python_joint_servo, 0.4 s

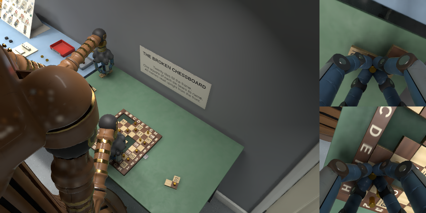R joints -28 -19 -7 122 -2 -103 53, 321 -52 33, 0 0 -100, 95 -31 0, 8, tips 0 -14 178, 13 0 178, 0 13 178, -14 0 178. L joints 24 32 -9 61 5 -93 -129, 731 460 33, 0 0 -100, 39 92 0, 7, tips 0 14 178, 14 0 178, 0 -13 178, -13 0 178. Torso joints 521. Base. Camera -51 -607 1202, 51 39 -77, 63 -77 3
right.servo_j([-0.496, -0.339, -0.125, 2.137, -0.040, -1.798, 0.920])
right.gripper.move(0.008)
right.move_thumb(0.000, -0.014, 0.178)
right.move_index(0.013, 0.000, 0.178)
right.move_middle(0.000, 0.013, 0.178)
right.move_ring(-0.014, 0.000, 0.178)
left.servo_j([0.414, 0.553, -0.162, 1.072, 0.082, -1.615, -2.243])
left.gripper.move(0.007)
left.move_thumb(0.000, 0.014, 0.178)
left.move_index(0.014, 0.000, 0.178)
left.move_middle(0.000, -0.013, 0.178)
left.move_ring(-0.013, 0.000, 0.178)
torso.move(0.521)
base.move(0.000, 0.000, 0.000)

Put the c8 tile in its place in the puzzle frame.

right.servo_j([-0.496, -0.338, -0.126, 2.142, -0.041, -1.805, 0.921])
right.gripper.move(0.013)
right.move_thumb(0.000, -0.017, 0.178)
right.move_index(0.016, 0.000, 0.178)
right.move_middle(0.000, 0.015, 0.178)
right.move_ring(-0.017, 0.000, 0.177)
left.servo_j([0.384, 0.495, -0.146, 1.244, 0.068, -1.730, -2.096])
left.gripper.move(0.000)
left.move_thumb(0.000, 0.003, 0.172)
left.move_index(-0.003, 0.000, 0.168)
left.move_middle(0.000, 0.004, 0.168)
left.move_ring(0.003, 0.000, 0.168)
